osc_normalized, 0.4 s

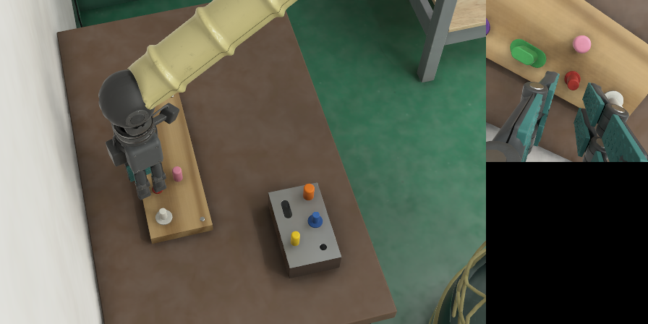R 912 60 889, 0 0 -100, -57 82 0, 30. Camera 632 761 2097, 8 -53 -85, -99 -13 -2

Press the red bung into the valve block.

[0.003, 0.007, -0.019, 0.000, 0.000, 0.000, 0.52]
